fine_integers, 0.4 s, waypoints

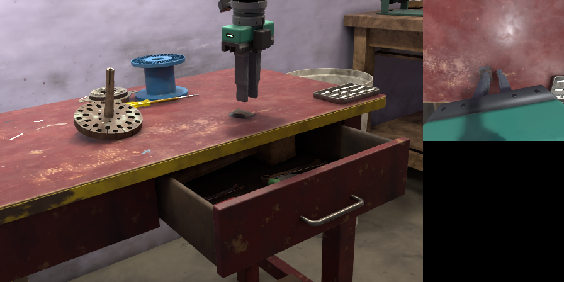R 43 -657 803, 0 -8 -100, -97 -24 2, 22. Camera 611 101 1049, -50 -80 -34, -84 55 -6
4283,-65734,80341,24183,-19007,771,2240

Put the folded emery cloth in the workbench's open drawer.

4138,-65845,80414,16916,-25902,1096,2240
